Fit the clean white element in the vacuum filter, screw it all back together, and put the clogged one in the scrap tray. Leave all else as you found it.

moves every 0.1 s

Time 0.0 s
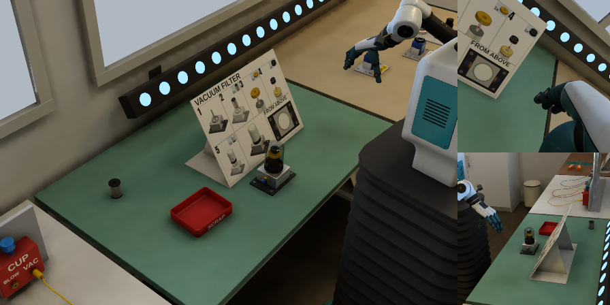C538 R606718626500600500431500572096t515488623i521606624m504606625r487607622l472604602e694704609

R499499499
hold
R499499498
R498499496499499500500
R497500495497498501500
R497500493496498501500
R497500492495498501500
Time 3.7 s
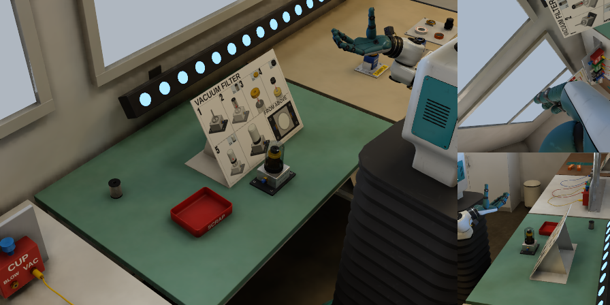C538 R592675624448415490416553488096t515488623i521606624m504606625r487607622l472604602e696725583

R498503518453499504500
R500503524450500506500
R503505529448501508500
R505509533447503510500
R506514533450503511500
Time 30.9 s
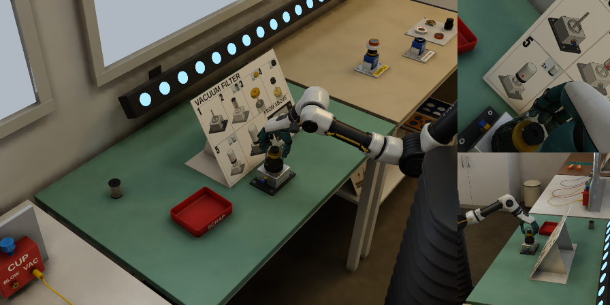C538 R537761582500600500407500536050t516516624i521581626m503581625r488575622l472577609e630735544

R501498500499442500500
R500498500499442500500
R500498500499443500500
R500498500499442500500
R500498500499443500500
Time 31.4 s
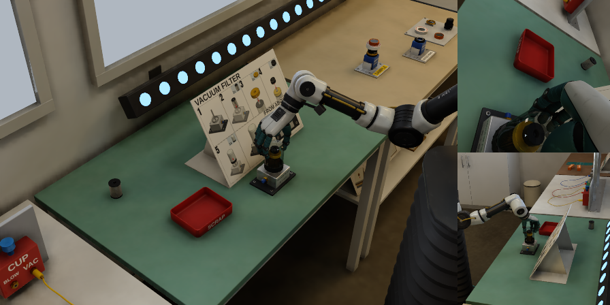C538 R537761582501600501421501439050t515515625i521581626m503580625r488575622l472577609e627727566

R500498500499444500500
R500498500499448500500
R499498500499455500500
R499498499499461500500
R500498499500469500500t498512498i499493499m501496499
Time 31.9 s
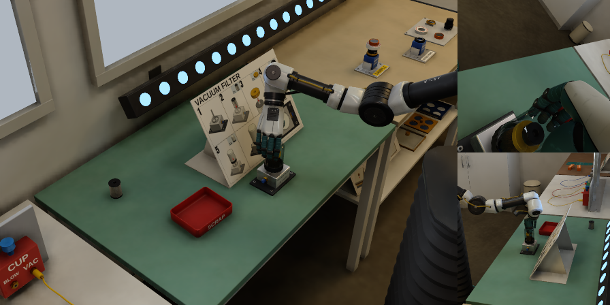C538 R537761582500600500490500400050t516515625i522581626m504580625r488575622l472577609e605709567

R500498499500480500500t499502500i500499500m500499500
R500498499500496499500t500498500i500502500m500502500r500502500l500502500
R501498499500515499500t499496500i500503500m500503500r500504500l500504500
R501498499500528500500t499493500i500505500m500505500r500509500l500509500
R503498498500535500500i499504500r500509500l500509500
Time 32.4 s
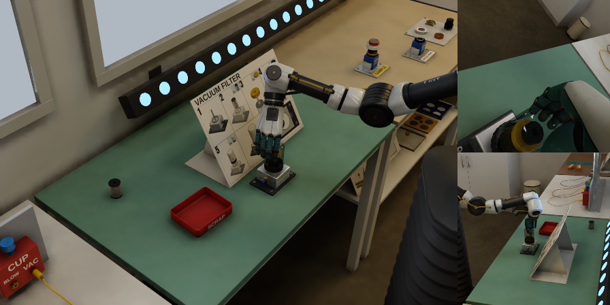C538 R536761583500600500475500403060t515510625i522586626m504585625r488581622l472583609e605710567

R502498498500543500500t500497500i500501500m500501500
R502498498500549500500i500498500
R501498498500553501500i500498500
R501498497500555501500
R501499497500556501500
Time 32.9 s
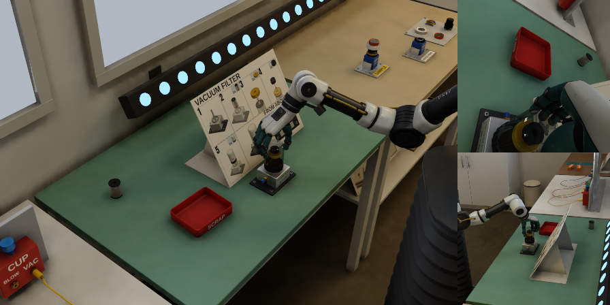C538 R537760582500600500408500461062t515508625i521585626m504585625r488586622l472588609e628727566

R500498498500557500500
R500498498500557500500
R499499498501557500500
R500500498501557499500
R500499498501559499500
